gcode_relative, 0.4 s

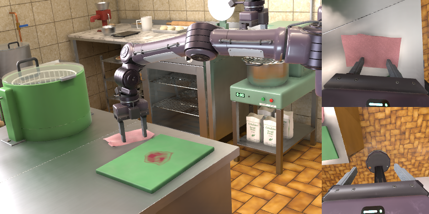R 373 30 1152, 0 0 -100, 0 -100 0, 110. L 632 390 894, 0 -1 -100, -41 -91 0, 66. Camera -352 1247 1443, 66 -67 -33, -73 -68 -9

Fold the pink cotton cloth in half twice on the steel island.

T1 G91 G1 X0.0 Y-0.3 Z0.0
T2 G91 G1 X-0.1 Y-0.7 Z0.0 A0.0 B0.0 C0.0 S55.5
